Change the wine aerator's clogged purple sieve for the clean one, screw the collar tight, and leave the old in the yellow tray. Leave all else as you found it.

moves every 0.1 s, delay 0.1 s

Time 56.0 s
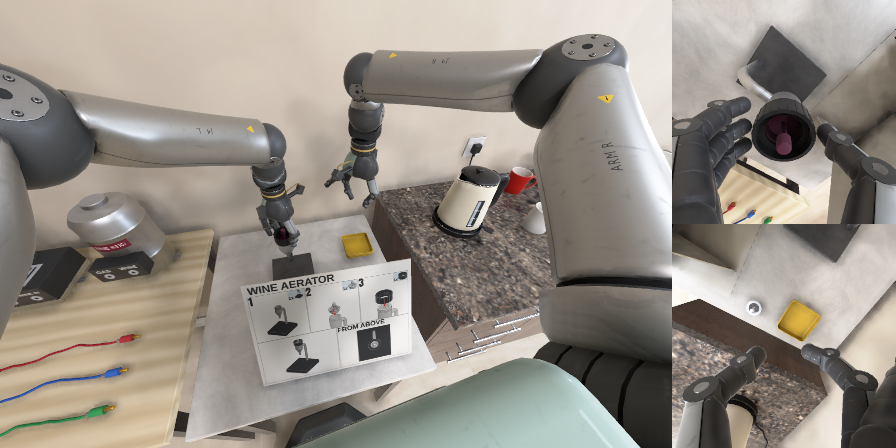C545 R514601381500600500426500567034t500473645i523602629m500525646r477602629e569518333 L460621364500600499574500432064t500542645i523460647m500460647r477460647e430518299

Lt500492500i500508500m500508500r500508500
L499499498t500489500i500510500m500510500r500511500
Lt500495500i500505500m500505500r500505500
Lt500501500i500505500m500500499r500505500
Lt500489498i500504499m500507499r500504499
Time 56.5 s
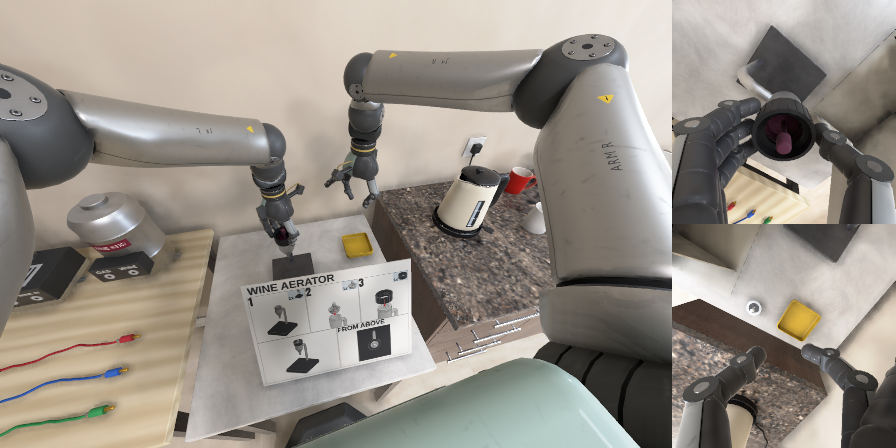C545 R514601381500600500426500567034t500473645i523602629m500525646r477602629e569518333 L460621364500600499574500432053t500536645i523469647m500465647r477469647e430518299

Lt500478494i500509497m500513497r500509497
Lt500470490i500512496m500517496r500512496
Lt500472491m500518496
L498499499501498500500t500471491i500512498m500521496r500512498
L498499499501493500500t500472491
L498498499500485500500
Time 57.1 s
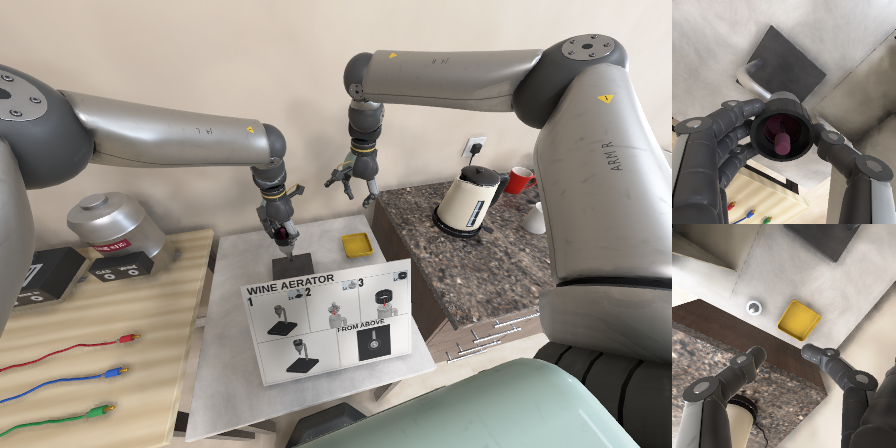C545 R514601381500600500426500567034t500473645i523602629m500525646r477602629e569518333 L460621364500600500574500433051t500533644i523473646m500465647r477473646e430518299

L498498499500475500500i500511497
L498499498500466500500
L498499498500460500500t500473492i500510497m500519496r500510497
L498499498500455500500
L498499498500449500500t500475492r500509497
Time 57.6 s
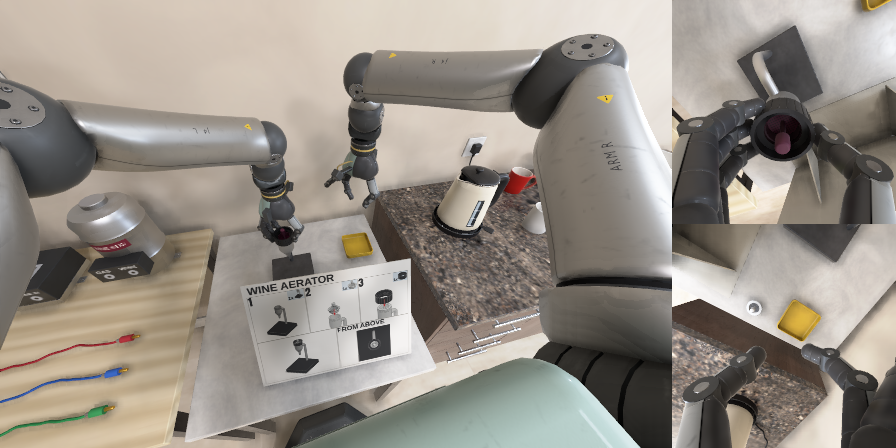C545 R514601381500600500426500567034t500473645i523602629m500525646r477602629e569518333 L460621364500600500597500476051t500533644i523474646m500465647r477474646e427521300

L498498498500445500500
L499498498500444500500t500475493
L499498498500444500500t500474492e499510503
L499498497500444500500e501506502
L499498497500445500500e502503501
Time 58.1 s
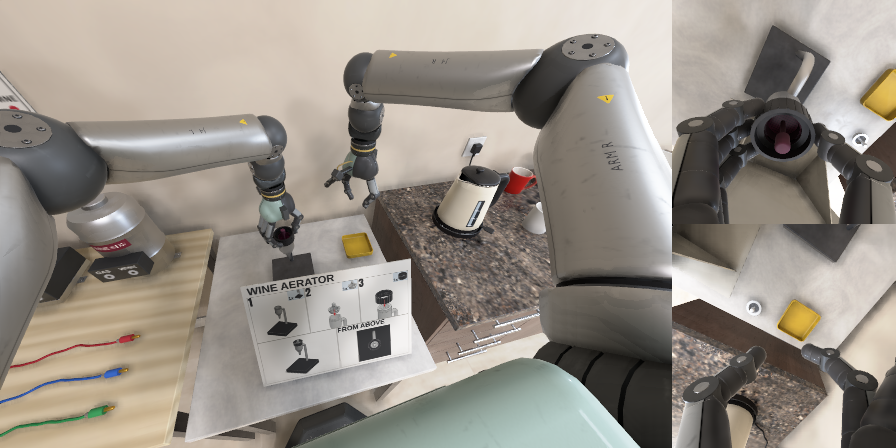C545 R514601381500600500426500567034t500473645i523602629m500525646r477602629e569518333 L460621364500600499572500569051t500534644i523474646m500465647r477474646e424528301

L499498497500444500500e503501501
L499498497500444500500e504502502
L499498497500445500500e503501501
L500498497500445500500e504500501
L500498497500444500500e504503502
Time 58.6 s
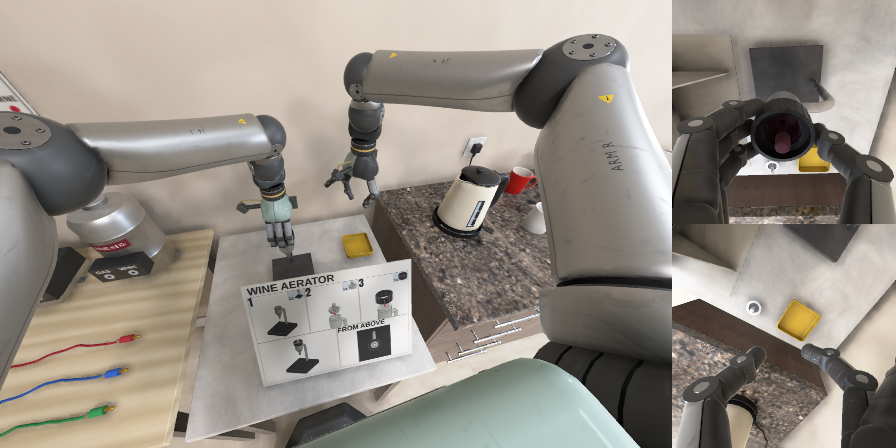C545 R514601381500600500426500567034t500473645i523602629m500525646r477602629e570518333 L460621364500600500478500597051t500534644i523474646m500465647r477474646e424528301

L500498497500444500500e503502501
L500498497500445500500e504501501
R500498498 L501498497500445500500e505500501
L501498497500445500500e504501501
L501498497500445500500e503502501
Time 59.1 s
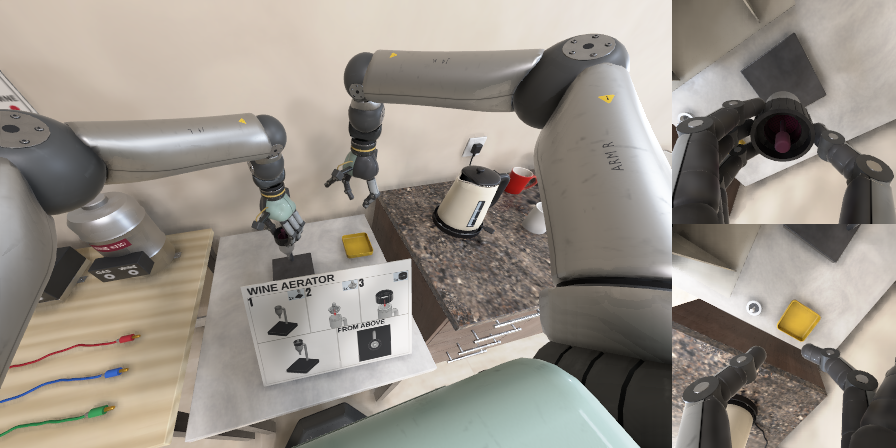C545 R514600381500600500426500567034t500473645i523602629m500525646r477602629e570518333 L460621364500600500404500529051t500534644i523474646m500465647r477474646e424528301

L501498498500444500500e503502501
L501498498500444500500e503502501
L500498498500444500500e503502501
L500498498500444500500e503501501
L500498498500445500500e503500501
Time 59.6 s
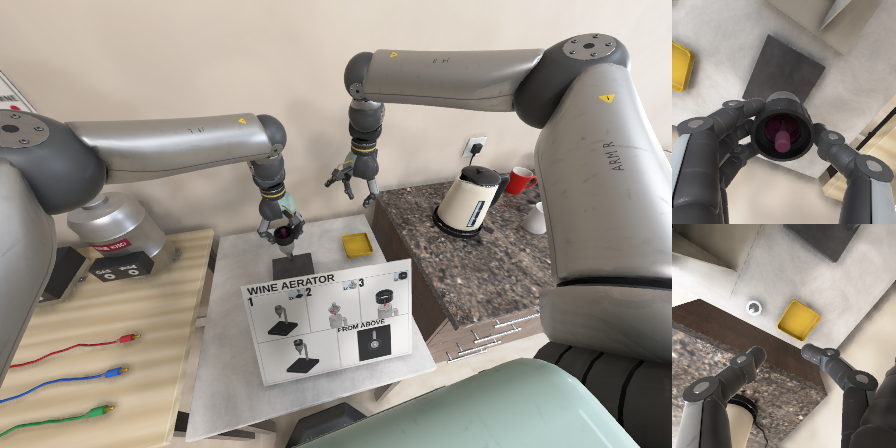C545 R514600381500600500426500567034t500473645i523602629m500525646r477602629e570518333 L460620364500600500427500432051t500534644i523474646m500465647r477474646e424528301

L500498498500446500500e503503502
L500498498500449500500
L500498499500457500500e503505502
L500498499500475500500
hold
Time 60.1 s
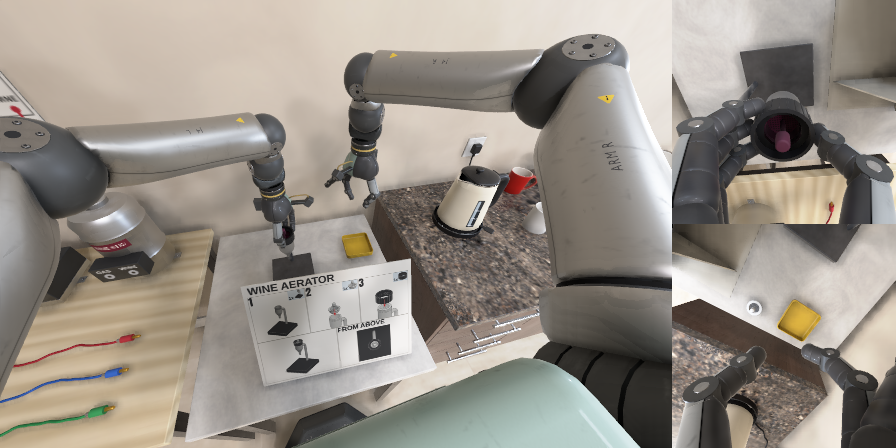C545 R514601381500600500426500567034t500473645i523602629m500525646r477602629e570518333 L460620364500600499512499401051t500534644i523474646m500465647r477474646e424529302

hold
L499499499500500500500r500509498
L499498499t500488497i500505499m500509498r500504499
Lt500501500i500500501m500500501r500499500
Li500499500m500499500
Lr500499500
L499498498t500499500i500499500m500499500r500499500
L499498498500502500500t500501500i500498500m500498500r500498500
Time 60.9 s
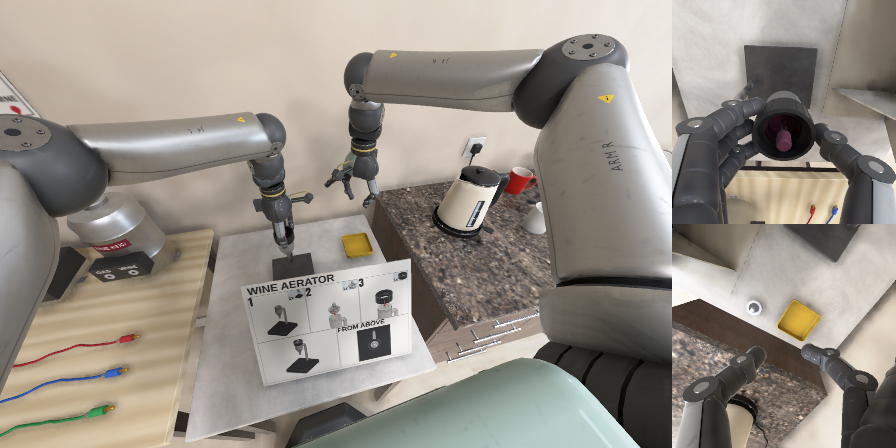C545 R514601381500600500426500567034t500473645i523602629m500525646r477602629e570518333 L460620364500600499520499402055t500536645i523472646m500464647r477472646e424529302

L499498498500514500500t500504500i500493500m500495500r500493500
L499499498500529500500t500509500i500486500m500492500r500487501e507492499
L499500498500542500500t500509500i500488500m500494500
L499499498500551500500t500505500i500492500m500498499
L499499498500555500500t500501500m500501499r500497500
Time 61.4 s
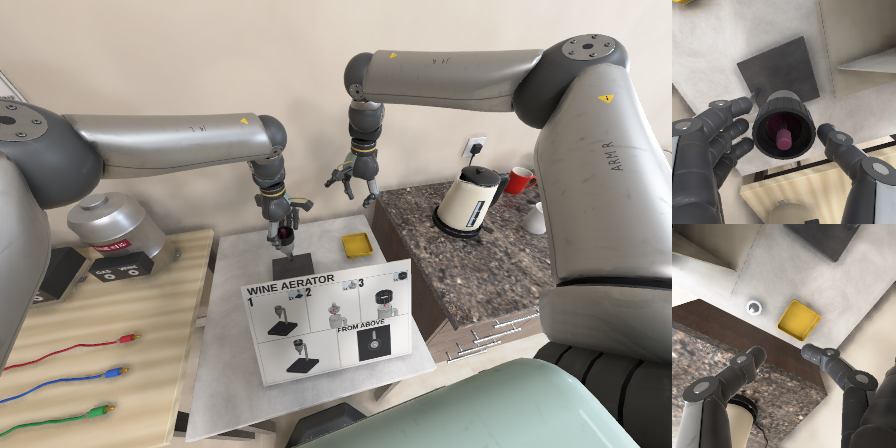C545 R514601381500600500426500567034t500473645i523602629m500525646r477602629e570518333 L460620364500600499472499404069t500544645i523460647m500457647r477461647e425525301

L499499498500556500500t500498500m500502500e510486496
L500500498500555499500m500501500
L499499498500555499500e505496499
L499499498500555500500e502502501
L499500498500555500500e502504502
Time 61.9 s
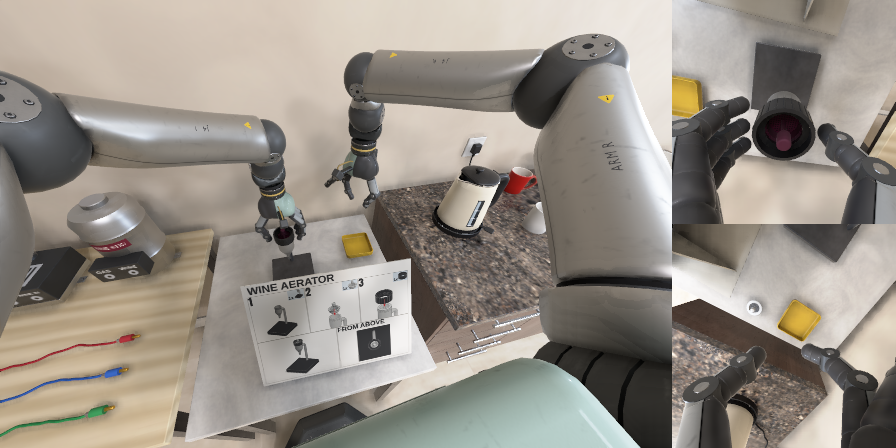C545 R514600381500600500426500567034t500473645i523602629m500525646r477602629e569518333 L460620364500600500403500477067t500543645i523459647m500459647r477459647e429519299

L500500498500555500500e502504502
L500499498500556500500e502503501
L500499498500555500500e503501501
L499499498500555500500e502501501
L499499498500555499500e502501501
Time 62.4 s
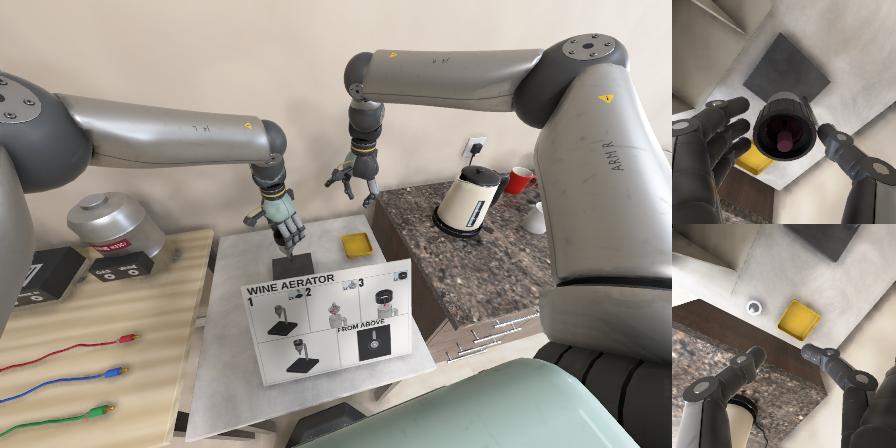C545 R514601381500600500426500567034t500473645i523602629m500525646r477602629e570518333 L460620364500600500430500572066t500543645i523459647m500459647r477459647e429519299

L499499499500556499500e502503501
L499499499500556500500e503504502
L499499499500555500500e503504502
L499499499500555500500e503502501
L499499498500556500500e502502501
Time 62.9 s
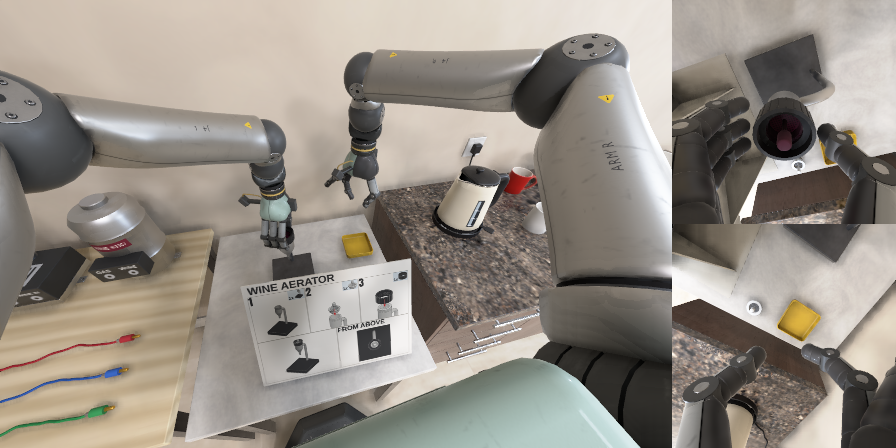C545 R514600381500600500426500567034t500473645i523602629m500525646r477602629e570518333 L460620364500600499527501596066t500543645i523459647m500459647r477459647e429519299

L500499498501556500500e502502502
L499499499500556500500e502503501
L499499499500555500500e503502501
L500499498500556499500e502503502
L500499498500555499500e502501501
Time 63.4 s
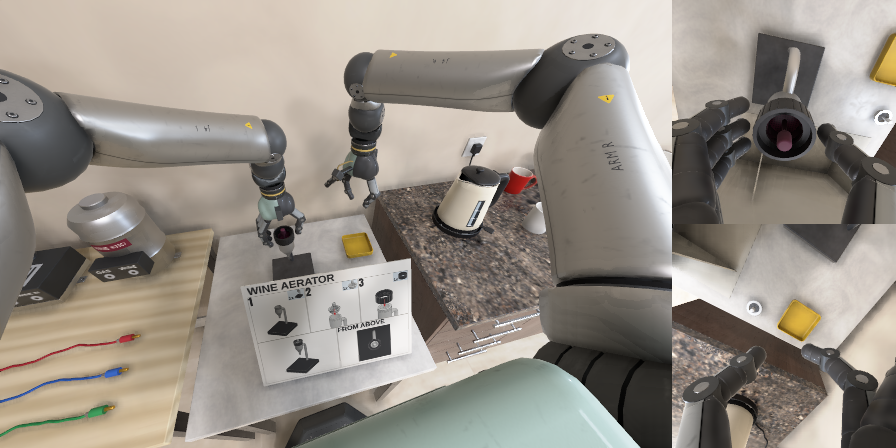C545 R514600381500600500426500567034t500473645i523602629m500525646r477602629e570518333 L460620364500600500597500525066t500543645i523459647m500459647r477459647e429519299

L499499498500554500500e503501501
L499499498500547500500
L499499498500537500500
L499499499500520500500
L499499498500507500500
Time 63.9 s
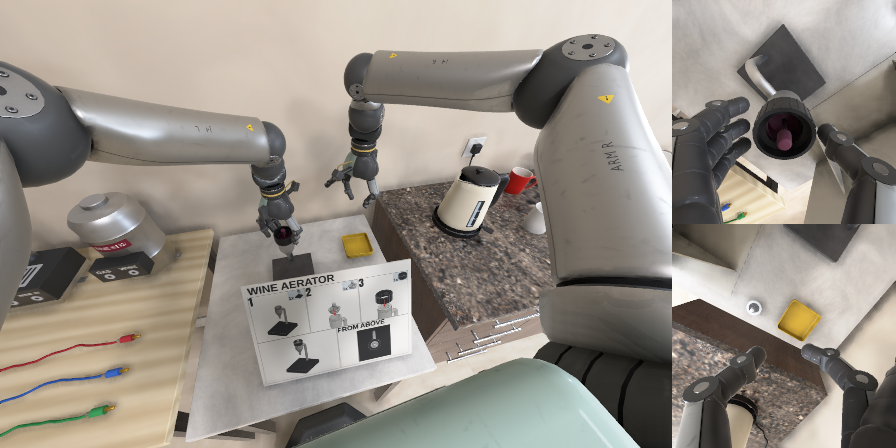C545 R514601381500600500426500567034t500473645i523602629m500525646r477602629e570518333 L460620364500600499583500445066t500543645i523459647m500459647r477459647e430517298

hold
hold
L500500498t500498500i500502500m500502500r500502500
Lt500495500i500505500m500505500r500505500
L500500498t500491500i500509500m500509500r500509500
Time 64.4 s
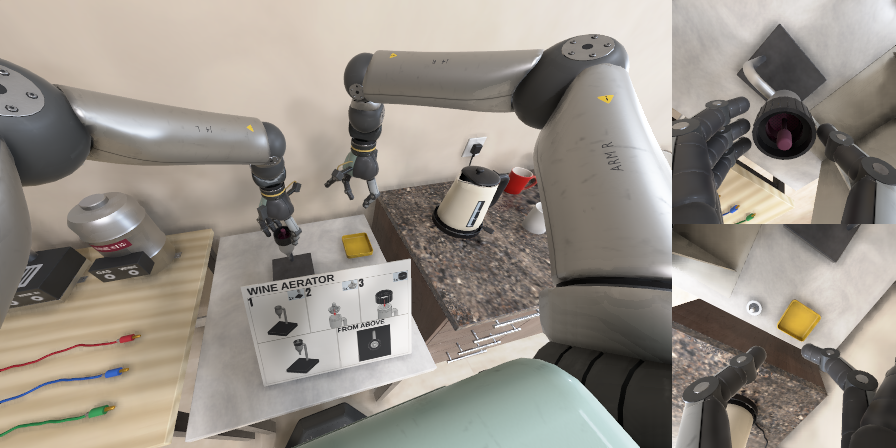C545 R514601381500600500426500567034t500473645i523602629m500525646r477602629e570518333 L460620364499600499582500443065t500542645i523459647m500459647r477460647e431517298

Lt500489500i500511500m500511500r500511500
Lt500497500i500502500m500502500r500502500
L499499498500498500500t500490498i500504499m500505499r500504499
L499500498500486500500t500480494i500507498m500511498r500507498
L499500499501472500500t500473492i500512498m500515497r500512497
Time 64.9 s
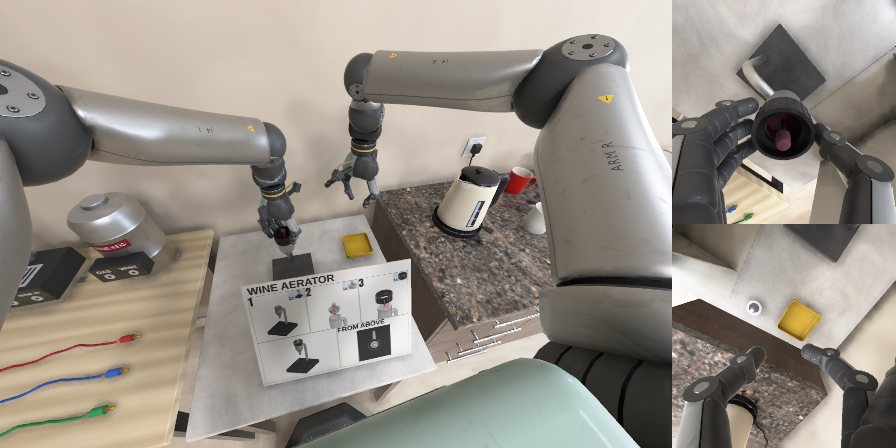C545 R514601381500600500426500567034t500473645i523602629m500525646r477602629e570518333 L460620364499600499584500445053t500535645i523468646m500464647r477468646e431517298

L498499499501458500500t500476492m500516497
L497499499500449500500t500473492i500512498m500522496r500512498
L497499499500445500500t500473491
L497499499500444500500r500510498
L498499499500444500500
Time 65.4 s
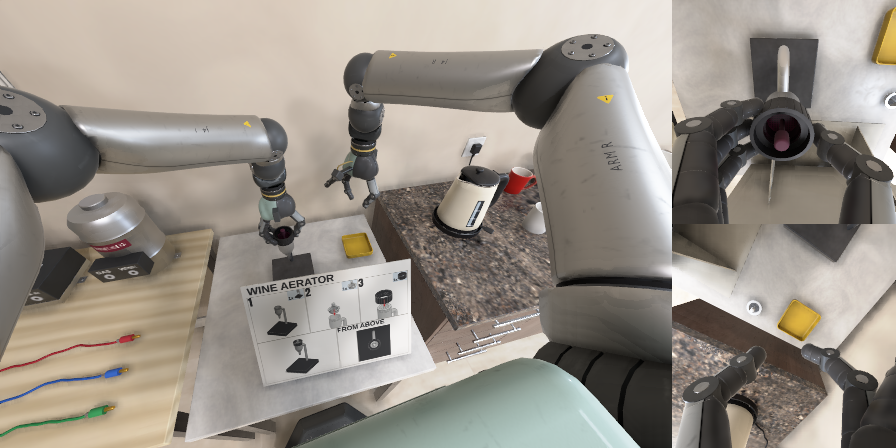C545 R514601381500600500426500567034t500473645i523602629m500525646r477602629e569518333 L460620364500600500596500528051t500533644i523472646m500464647r477473646e427523300

L498499498500444500500
L498499498500444500500e499511503
L498499497500444500500e501503501
L498499497500444500500e502502501
L498499497500444500500e502502501
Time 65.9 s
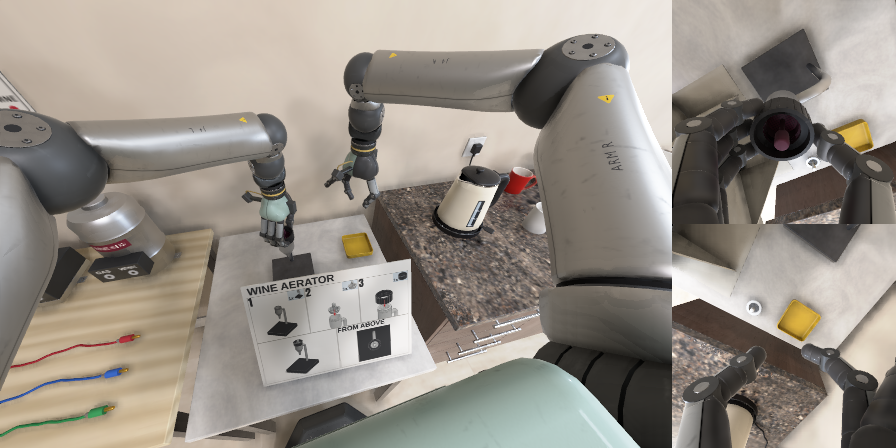C545 R514601381500600500426500567034t500473645i523602629m500525646r477602629e569518333 L460620364500600500523500597050t500533644i523473646m500465647r477473646e425528301

L499499497500445500500e503499500
L499499497500445500500
L500498497500444501500e502504501
L500499497500445500500e504500501
L500499497500445500500e503499500
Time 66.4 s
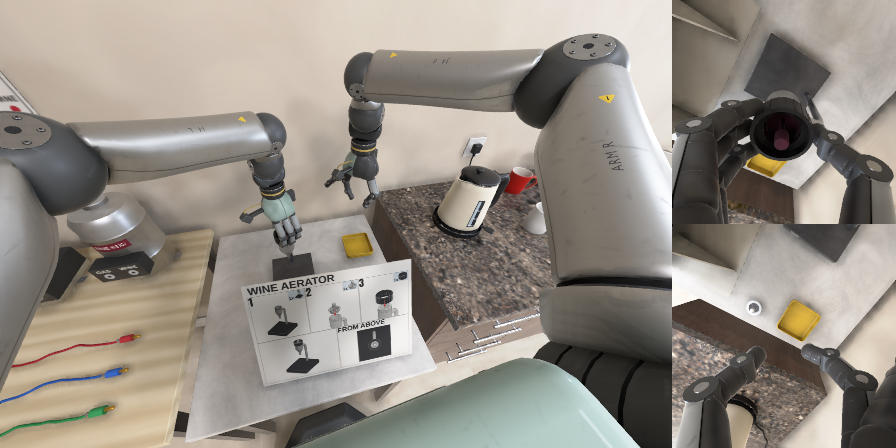C545 R514601381500600500426500567034t500473645i523602629m500525646r477602629e570518333 L460620365500600500427500569051t500533644i523472646m500464647r477473646e425528301

L500498497500445500500e503501501
L501498497500444500500e503502501
L501499497500444500500e503502501
L501498498500445500500e503502501
L501498498500444501500e504501501
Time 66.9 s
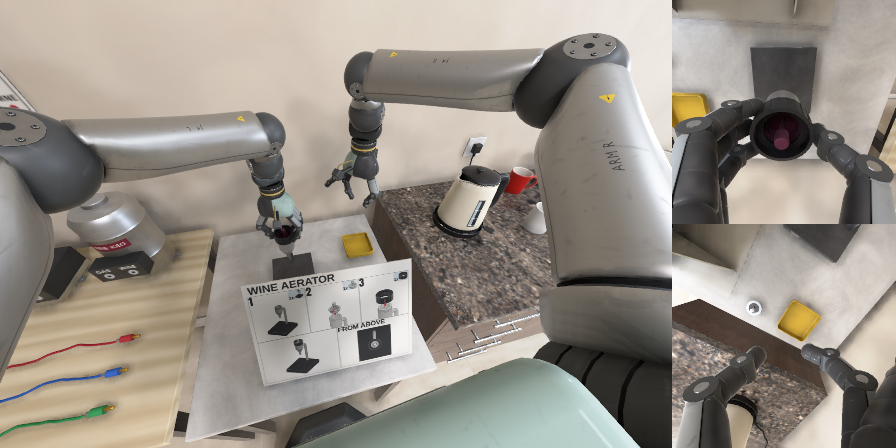C545 R514600381500600500426500567034t500473645i523602629m500525646r477602629e570518333 L460620364500600500404500472051t500533644i523472646m500464647r477473646e424527301

L501499498500445501500e504501501
L501499499500444500500e504500501
L501498499500444500500e503503501
L501499499500447500500e504504502
L501499499500454500500
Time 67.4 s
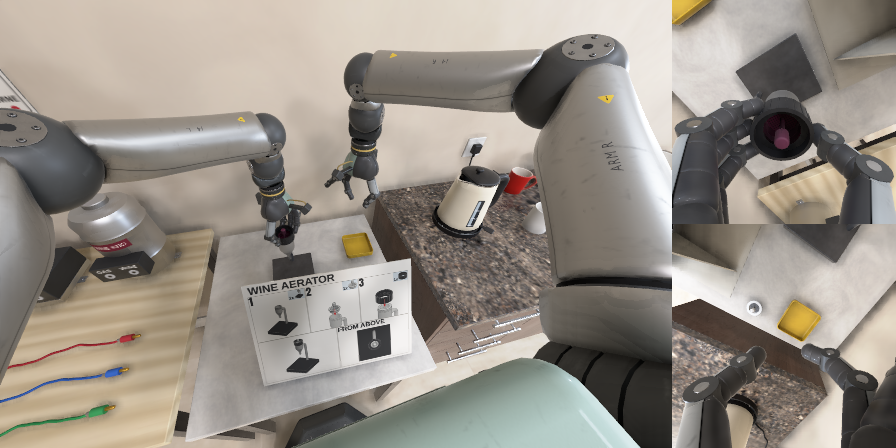C545 R514600381500600500426500567034t500473645i523602629m500525646r477602629e570518334 L460620364500600500475500403051t500533644i523473646m500464647r477473646e424527301

L500498500500464500500e503505502
L500499500500479500500t500474492
hold
hold
hold
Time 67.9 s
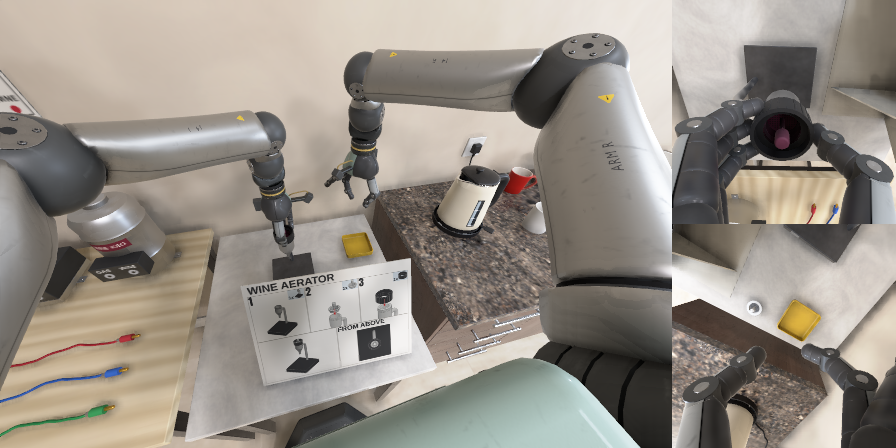C545 R514600381500600500426500567034t500473645i523602629m500525646r477602629e570518333 L460619364500600500519500402051t500533644i523473646m500465647r477473646e424529302

L500498500t500486497i500505499m500511498r500505499
Lt500499500i500500501m500500501r500500501
Lt500501500i500499500m500499500r500499500
Li500499500m500499500r500499500
Li500499500m500499500r500499500
L500499499500502500500t500500499i500498500m500498500r500498500
L499499498500514500500t500503500i500495500m500495500r500494500
L499499498500529500500t500508500i500488500m500492500r500485500
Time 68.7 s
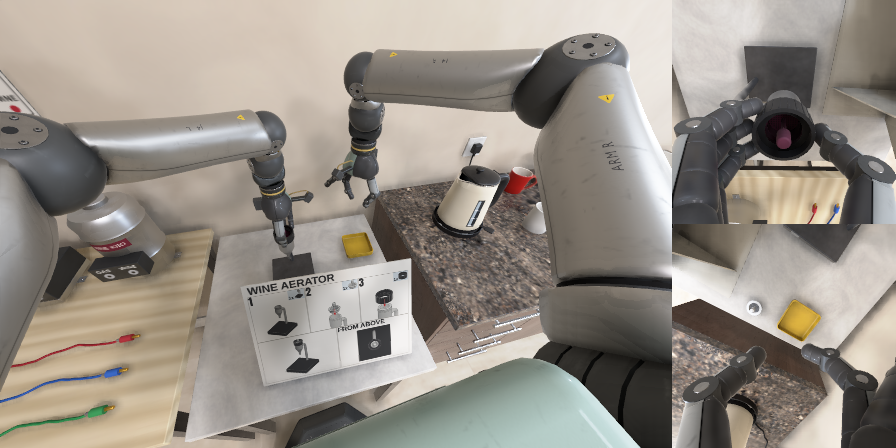C545 R514600381500600500426500567034t500473645i523602629m500525646r477602629e570518333 L460619364500600500518500402056t500537645i523471646m500463647r477472646e424528302

L499499498500542500500t500509500m500494499r500488500
L500499498500551500500t500506500m500498499r500492500e508489498
L499499498500554500500t500502500
L499498498500555500500t500499500m500502500
L499499498500556499500e510487497
